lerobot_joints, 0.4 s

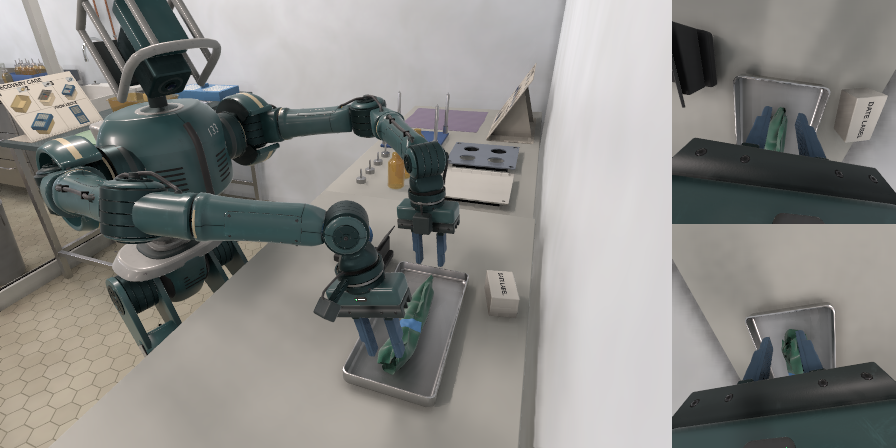R joints 100 7 -110 47 -76 69 112, 661 -69 954, 26 8 -96, -93 -27 -27, 34. L joints 97 29 -98 69 93 -84 -40, 596 195 950, 10 2 -99, 97 20 10, 34. Torso joints 358. Base. Camera 933 -485 1440, -57 67 -48, 77 63 -5
{"right_j1.pos": 99.9, "right_j2.pos": 7.1, "right_j3.pos": -109.6, "right_j4.pos": 46.5, "right_j5.pos": -75.9, "right_j6.pos": 69.2, "right_j7.pos": 111.8, "right_grip.pos": 31, "left_j1.pos": 97.3, "left_j2.pos": 29.2, "left_j3.pos": -98.3, "left_j4.pos": 68.5, "left_j5.pos": 93.1, "left_j6.pos": -84.2, "left_j7.pos": -39.5, "left_grip.pos": 31, "t1.pos": 357.9, "forward.pos": 0.0, "left.pos": 0.0, "turn_left.pos": 0.0}

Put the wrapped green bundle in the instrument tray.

{"right_j1.pos": 101.5, "right_j2.pos": 8.2, "right_j3.pos": -109.1, "right_j4.pos": 48.1, "right_j5.pos": -75.6, "right_j6.pos": 70.4, "right_j7.pos": 112.2, "right_grip.pos": 31, "left_j1.pos": 98.5, "left_j2.pos": 29.4, "left_j3.pos": -97.5, "left_j4.pos": 68.6, "left_j5.pos": 93.6, "left_j6.pos": -86.0, "left_j7.pos": -39.7, "left_grip.pos": 31, "t1.pos": 357.8, "forward.pos": 0.0, "left.pos": 0.0, "turn_left.pos": 0.0}
